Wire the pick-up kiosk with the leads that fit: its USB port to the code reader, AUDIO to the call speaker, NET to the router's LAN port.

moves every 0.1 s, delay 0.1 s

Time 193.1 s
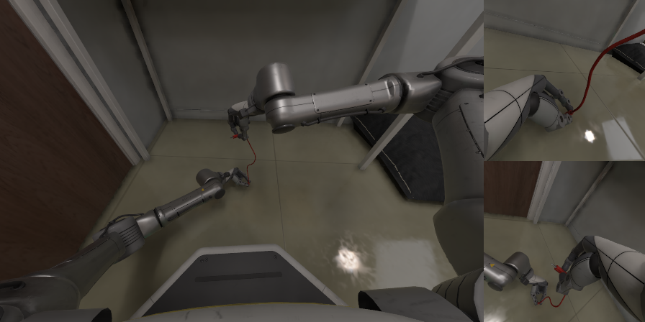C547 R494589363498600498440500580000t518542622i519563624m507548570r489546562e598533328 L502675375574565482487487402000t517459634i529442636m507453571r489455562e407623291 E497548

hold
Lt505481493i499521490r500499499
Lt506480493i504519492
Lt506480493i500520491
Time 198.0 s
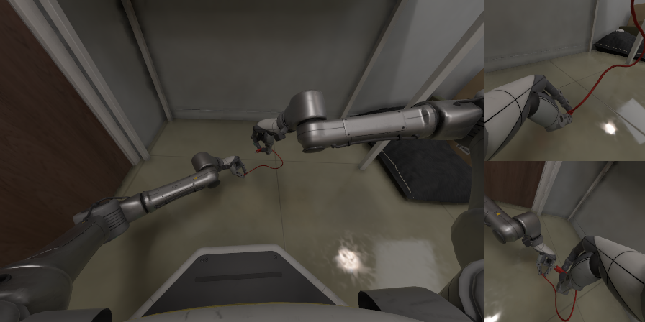C547 R516604360498600499435500576000t518542622i519563624m507548570r489546562e619543314 L496656376550585486465505407000t517460634i520440636m507452568r489454560e395609301 E497548

R513520498500497500500 L492479500508509509500t509480492i503519492
R512522498500496499500 L492479500508509509500t509480492
R511524498500496499500 L491480501507508508500t509480492
R509525498501496500500e504512495 L491480501507508508500t509481493
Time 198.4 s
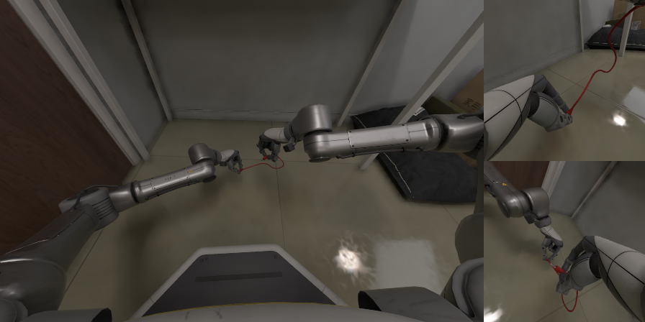C547 R522614359499600498431501572000t518542622i519563624m507548570r489546562e622547311 L493648376537592491452511413000t517460634i519440636m507452568r489454560e390600305 E497548

R509527498501496500500 L491480501508508508500t509481493i502521491
R508528499500496500500 L492481500508509508500t509481493
R508530499500496500500 L491483499507508509500t509481493
R507528499501496500500 L493482500507508509500t509481493i503520492
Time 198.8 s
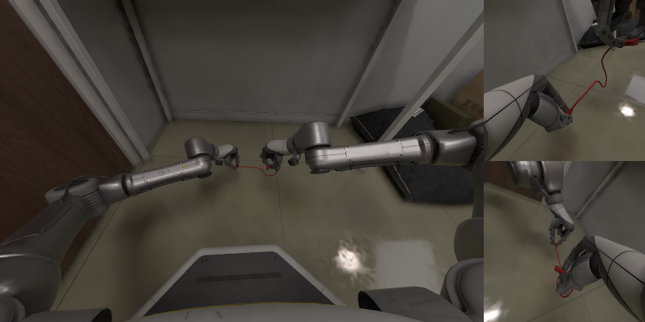C547 R526627359499600499427500568000t518542622i519563624m507548570r489546562e624555309 L488642377525597498441514421000t517460634i518440636m507452568r489454560e387593308 E497548

R506529498501496500500 L494482500508508508500t509481493
R504530498500496500500 L495483500508508508500t509481493
R503530498500496500500 L495484499508508508500t509481493
R502529499501496500500 L495483500507509508500t509481493
